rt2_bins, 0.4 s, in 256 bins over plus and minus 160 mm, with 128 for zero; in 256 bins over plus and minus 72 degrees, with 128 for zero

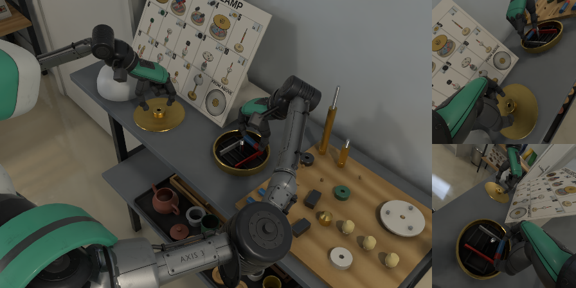R 634 -119 24, 0 0 -100, 19 98 1, 29, tips 15 15 124, 15 75 125, 6 45 62, -10 42 56, -22 42 51. L 577 143 25, 0 0 -100, -85 53 0, 29, tips 15 -17 124, 15 -77 125, 6 -44 75, -10 -40 66, -21 -39 59. Base. Camera -13 -540 770, 55 45 -71, 64 -77 1

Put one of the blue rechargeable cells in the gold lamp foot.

0 128 129 126 128 128 128 218 128 128 128 128 128 128 128 128 128 128 128 128 128 128 128 128 128 128 128 128 128 179 128 128 128 128 128 128 128 128 128 128 128 128 128 128 128 128 128 128
